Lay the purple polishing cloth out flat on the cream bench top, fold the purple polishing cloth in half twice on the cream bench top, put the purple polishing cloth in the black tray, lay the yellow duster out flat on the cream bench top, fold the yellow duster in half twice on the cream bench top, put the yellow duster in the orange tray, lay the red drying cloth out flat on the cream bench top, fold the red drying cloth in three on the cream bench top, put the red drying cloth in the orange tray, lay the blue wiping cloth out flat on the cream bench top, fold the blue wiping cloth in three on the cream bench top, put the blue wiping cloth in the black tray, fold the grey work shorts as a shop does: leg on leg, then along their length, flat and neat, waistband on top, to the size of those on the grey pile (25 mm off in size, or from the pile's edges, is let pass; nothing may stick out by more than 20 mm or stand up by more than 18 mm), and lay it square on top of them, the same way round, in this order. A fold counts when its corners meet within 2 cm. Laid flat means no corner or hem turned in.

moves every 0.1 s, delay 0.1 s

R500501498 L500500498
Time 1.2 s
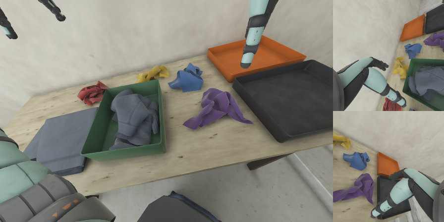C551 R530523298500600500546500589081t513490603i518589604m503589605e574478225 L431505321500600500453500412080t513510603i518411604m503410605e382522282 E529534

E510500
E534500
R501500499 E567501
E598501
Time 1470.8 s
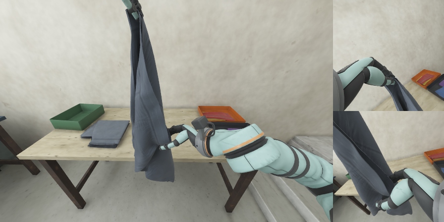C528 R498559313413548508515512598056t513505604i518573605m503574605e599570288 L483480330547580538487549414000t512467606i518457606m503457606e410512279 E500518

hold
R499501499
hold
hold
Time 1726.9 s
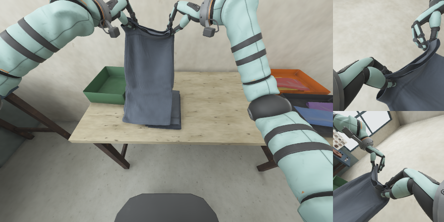C550 R503529369444575536436434539001t513529606i518544606m501542607e574561302 L470526376533570564467572439001t513471606i519458606m503457607e396539288 E500540

R503501503 L502501502
R503501506500499500500 L503501505
R504502508 L504502507
R504502508500500501500 L504502507
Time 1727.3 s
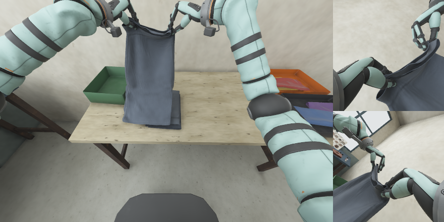C550 R504529371444575535436434539001t513529606i518544606m501542607e573560302 L471526378533570564467572439001t513471606i519458606m503457607e397539289 E500540

R504502508 L504502507
R504502508 L503502507501499499500
R504502508 L504502506
R504502509 L504502507e507497504
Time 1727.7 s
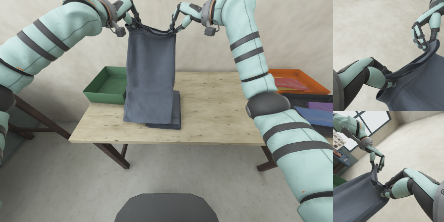C550 R506530376443574535436433539001t513529606i518544606m501542607e572559302 L473527382533569564468572439001t513471606i519458606m503457607e400540291 E500540

R504502509500500500500 L503502507
R505502508 L503501507
R505502508 L504502508
R504502509 L504502508
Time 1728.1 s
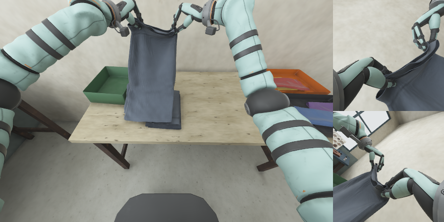C550 R507531380443575535436433539001t513529606i518544606m501542607e570557303 L474528386533569564468572439001t513471606i519458606m503457607e403539293 E500540

R504502509 L504501508
R505501508 L505501508
R505502508 L505501508
R504502506 L504502506
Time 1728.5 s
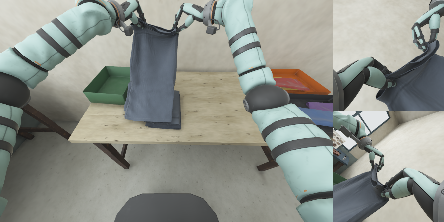C550 R509532385443575535436433539001t513529606i518544606m501542607e568554303 L476528391533569564468572439001t513471606i519458606m503457607e407539295 E500540

R502500503 L502502504
R501500501
hold
hold
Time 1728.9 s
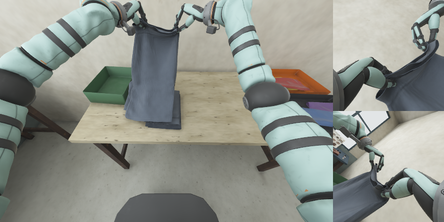C550 R510532387443575535436433539001t513529606i518544606m501542607e566552304 L477529393533569564468572439001t513471606i519458606m503457607e410539296 E500540

hold
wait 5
R501503499 L502504499
R502508500 L503508500
R503512501 L503513501
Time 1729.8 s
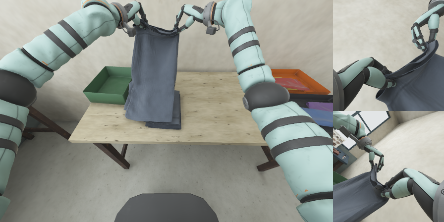C550 R510533387443575535436433539001t513529606i518544606m501542607e566552304 L477530393533569564468573439001t513471606i519458606m503457607e410539296 E500540

R504515502 L504516501499500500500
R504517502 L504517500
R504518502 L504518500500501500500
R503518501 L504518501
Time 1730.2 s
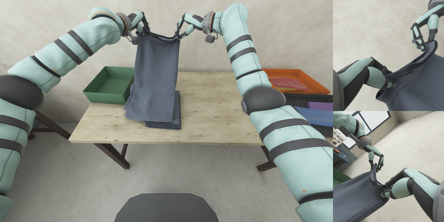C550 R512540389443574535436433539001t513529606i518544606m501542607e567556303 L479537394533570564468572438001t513471606i519458605m503457607e410543297 E500540

R503517500 L504518501
R505518500 L504518500
R505518500 L504518499
R505519499 L504518499
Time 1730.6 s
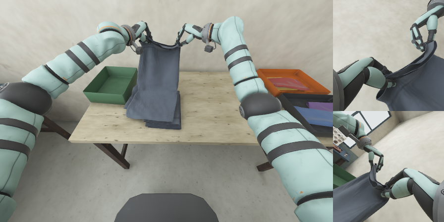C550 R513548390443574535436433539001t513529606i518544606m501542607e567560303 L480545395534569564468572439001t513471606i519458605m503457607e412549298 E500540

R504517499 L503518499
R503514500 L502514499
R502510499 L501510499
L501505499
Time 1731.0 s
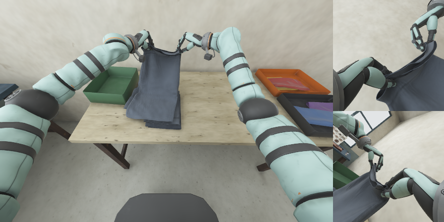C550 R515555390443574535436433539001t513529606i518544606m501542607e568565302 L481552395534569564468572439001t513471606i519458605m503457607e412554298 E500540

L501502498
hold
hold
hold
B504500500
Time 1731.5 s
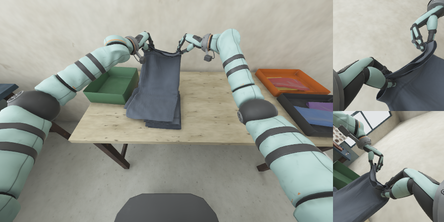C550 R515556390443574535436433539001t513529606i518544606m501542607e568565301 L482553395534569564468572439001t513471606i519458605m503457607e413555298 E500540

B515500500
B528500500
B538500500
B544500500
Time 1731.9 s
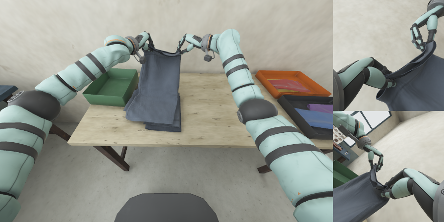C550 R515555391443574535436433538001t513529606i518544606m501542607e568565304 L482552396534569564468572439001t513471606i519458605m503457607e413555300 E500540

B544500501
L500499496500500500500 B539500501
B529500500
B515500500
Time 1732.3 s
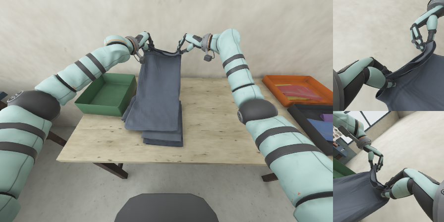C550 R515556390443575535436433539001t513529606i518544606m501542607e568565300 L482554395534570563468572438001t513471606i519458605m503457607e413555296 E500540

hold
hold
hold
hold
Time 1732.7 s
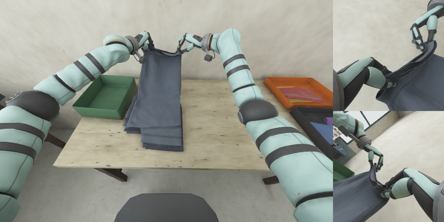C550 R515555390443574535436433539001t513529606i518544606m501542607e568566301 L481552395534569564468572439001t513471606i519458605m503457607e412555298 E500540

hold
hold
hold
hold
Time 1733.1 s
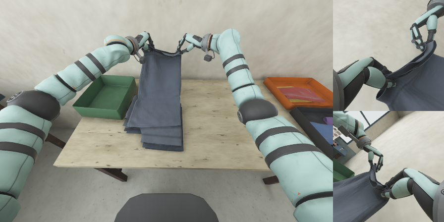C550 R515556390443575535436433539001t513529606i518544606m501542607e568565301 L482553395534570563468572438001t513471606i519458605m503457607e413555297 E500540

hold
hold
hold
hold
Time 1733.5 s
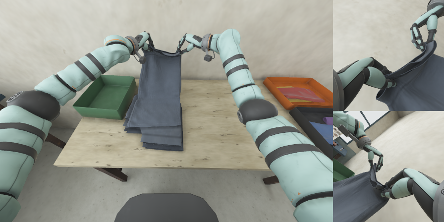C550 R515556390443575535436433539001t513529606i518544606m501542607e568565301 L481553395534570563468572438001t513471606i519458605m503457607e413555298 E500540

hold
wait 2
R500495495 L500495495
R499488491 L500489491
R498481487 L499482486
